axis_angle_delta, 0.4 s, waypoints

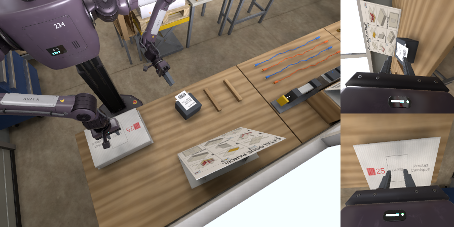R 486 12 162, -1 0 -100, 1 -100 0, 35. L 328 411 140, 92 16 -36, -35 -6 -93, 30. Base. Camera 803 160 908, -36 19 -91, 45 89 1

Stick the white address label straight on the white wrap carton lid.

right position: 0.0 0.0 -0.1; rotation: 0.68 -0.73 -0.08 0.1
left position: 0.1 0.5 -1.0; rotation: 0.21 -0.98 0.00 4.3
base: 0.0 0.0 0.0
